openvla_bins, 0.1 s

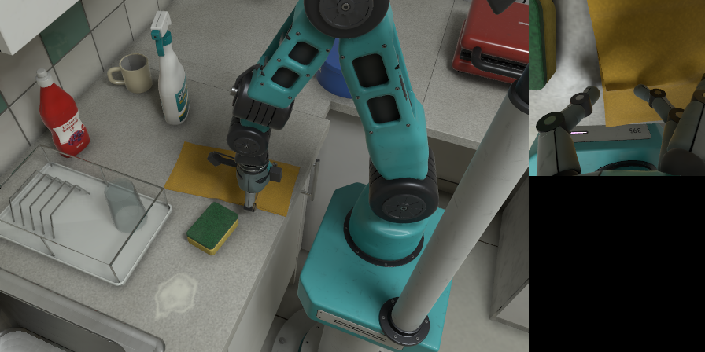R -18 43 1001, 2 55 84, 26 -81 52, 34, tips 0 -25 122, 19 82 112, 0 23 123, -19 82 112. Camera 833, 0 -62 -78

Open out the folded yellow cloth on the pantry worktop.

128 127 128 127 128 128 82 128 128 128 128 128 128 128 128 128 128 128 128
